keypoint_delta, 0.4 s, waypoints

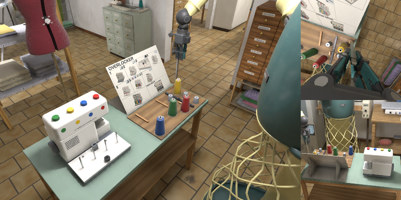R 184 544 1158, 0 100 0, 65 0 76, 13. Camera 794, 0 61 79, 100 0 0

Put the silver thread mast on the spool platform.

R500481499503500505496500497
